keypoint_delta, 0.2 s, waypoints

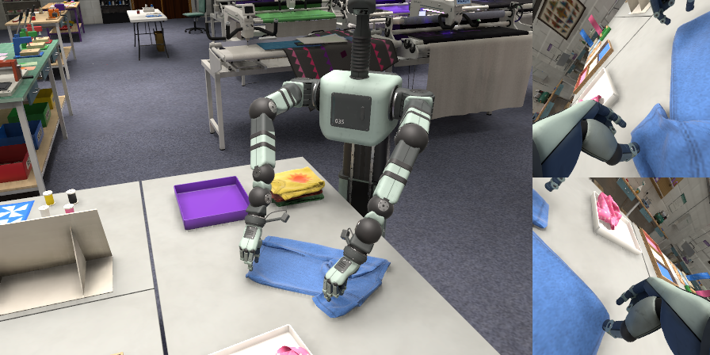R -59 837 1131, 0 100 0, -37 0 -93, 18, tips 13 18 105, 13 60 105, 5 37 62, -8 34 55. L 167 837 982, 0 100 0, 83 0 56, 18, tips 12 -18 104, 13 -61 105, 5 -37 63, -8 -34 56. Base. Camera 893, -1 44 90, 100 3 0

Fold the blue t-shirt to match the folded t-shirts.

R499512496498501497501501505t500500500i500500500m500500500r500501499 L497512497501499501501499501t500500500i500501500m500500500r500500500 B500500500
